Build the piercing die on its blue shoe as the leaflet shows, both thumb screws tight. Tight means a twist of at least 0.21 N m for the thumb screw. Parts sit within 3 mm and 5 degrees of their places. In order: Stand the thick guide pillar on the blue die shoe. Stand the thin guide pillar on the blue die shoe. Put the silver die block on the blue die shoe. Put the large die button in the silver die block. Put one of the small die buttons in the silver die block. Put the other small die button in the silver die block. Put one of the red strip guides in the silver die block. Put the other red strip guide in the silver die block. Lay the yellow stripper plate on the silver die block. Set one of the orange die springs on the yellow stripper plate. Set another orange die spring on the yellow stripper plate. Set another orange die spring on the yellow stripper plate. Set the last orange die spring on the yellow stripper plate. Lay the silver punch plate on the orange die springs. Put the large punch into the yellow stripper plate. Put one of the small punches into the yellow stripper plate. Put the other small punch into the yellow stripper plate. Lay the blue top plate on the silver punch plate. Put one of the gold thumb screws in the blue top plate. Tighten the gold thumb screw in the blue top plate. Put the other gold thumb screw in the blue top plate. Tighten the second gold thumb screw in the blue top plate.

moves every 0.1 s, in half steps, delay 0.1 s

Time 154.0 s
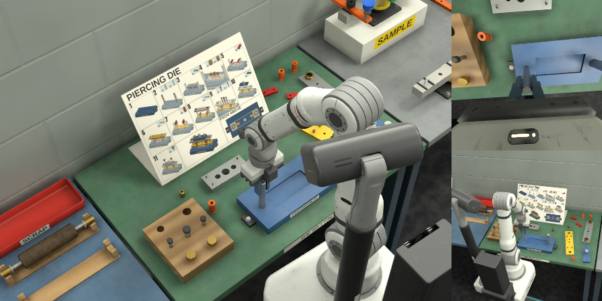C550 R502862521499600499578501562018e546734476

R502504499
hold
hold
R502502501501500498513
hold
hold
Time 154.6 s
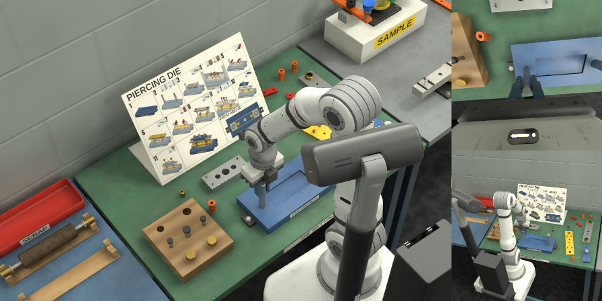C550 R502863521499600500578501562019e544734478

hold
hold
hold
R500484500
R500468500
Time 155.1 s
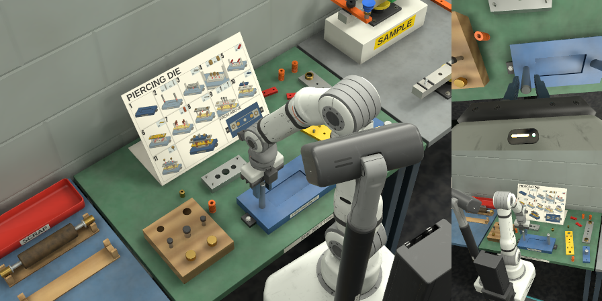C550 R502863521500600500578500563031e544734478

R501450498
R499444502500498500504
R493456510500486500500
R484478520500472500511
R471500535498454499500
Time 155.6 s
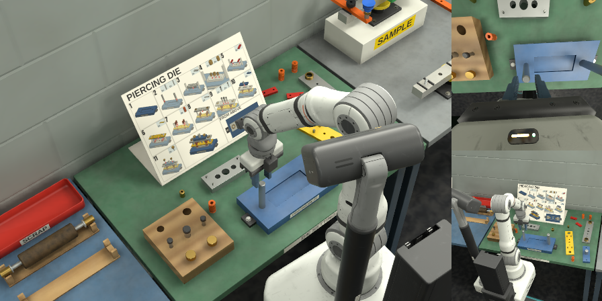C550 R501852522500600500574500568038e551733471

R461514547500438500508
R455524554500428500500
R455530556500424500507
R454534558500422500500
R452536559502422501508
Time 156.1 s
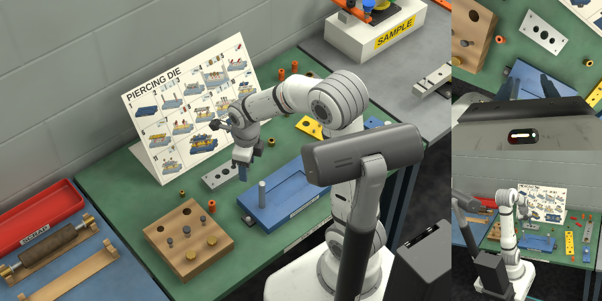C550 R490857535500600499522501598058e539736483

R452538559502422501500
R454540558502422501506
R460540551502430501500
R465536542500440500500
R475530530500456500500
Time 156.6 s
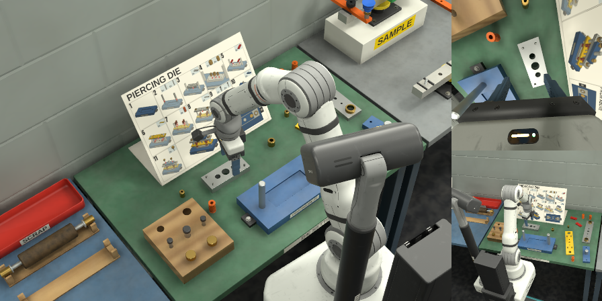C550 R479867550500600499456501590072e525744499

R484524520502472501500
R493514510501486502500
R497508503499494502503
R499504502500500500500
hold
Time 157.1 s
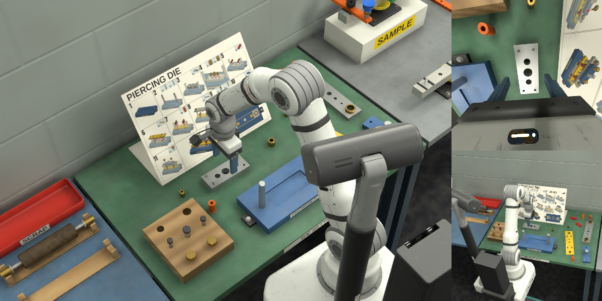C550 R475872554500600499440501580075e521748505

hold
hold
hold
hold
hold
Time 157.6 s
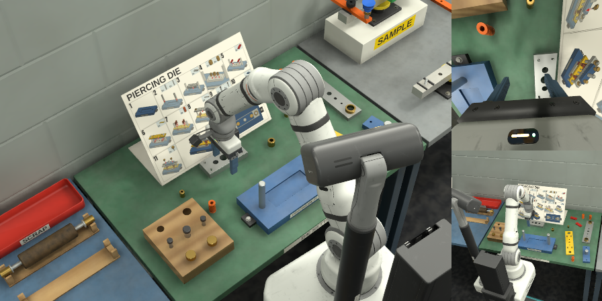C550 R475872554500600499440501580075e520748505

R499510510
R496524520
R495538524
R496546520500498500500
R499544512
R499536504
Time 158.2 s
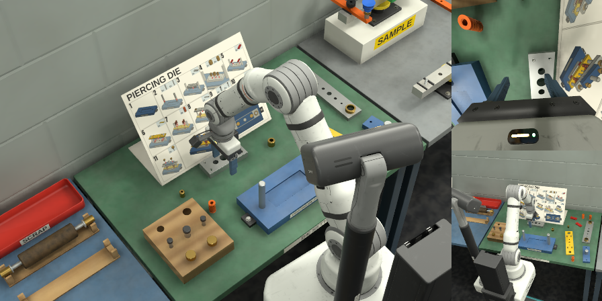C550 R475879558500600499440501580075e517753511

R500524500
R500524500498500499473
R500524500
hold
hold
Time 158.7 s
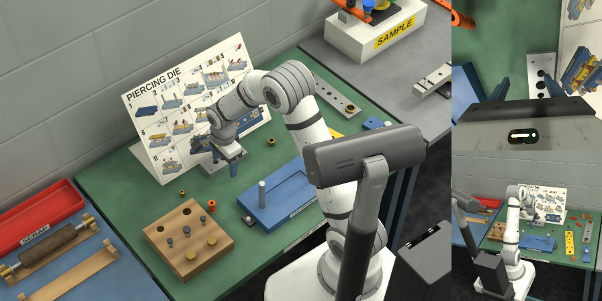C550 R474882559498600502440498580073e516754512

hold
hold
hold
hold
R510508488
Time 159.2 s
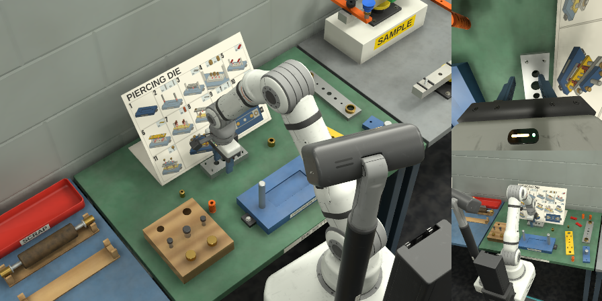C550 R473882560497600502439496579048e516754512

R509490492493502494511
R504468507
R499450527497500497524
R496456536
R496472536498500499508
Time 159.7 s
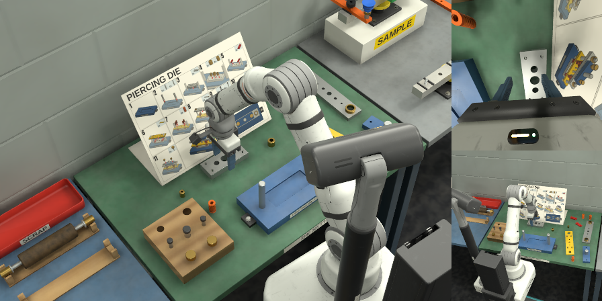C550 R474876562500600500440500580066e518752511

R497484524
R499492512
R501498504
R501500502
hold
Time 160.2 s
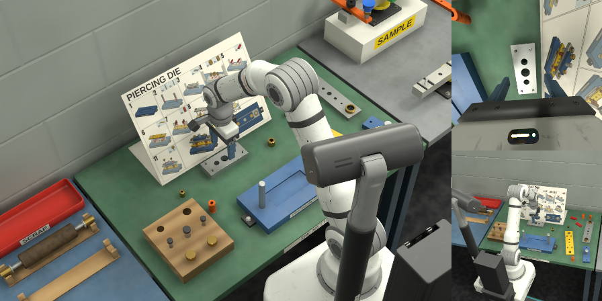C550 R473872567500600499440501580074e518753513

hold
hold
R501512498
R501526496
R503542497
R503550497500498500500
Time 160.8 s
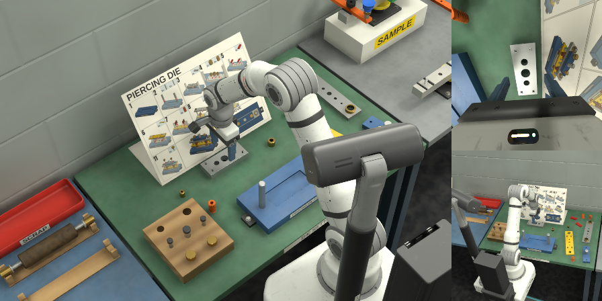C550 R474875567500600499440501580074e518754514

R503546497
R501532498
R500518500
R500510500500500500473
hold
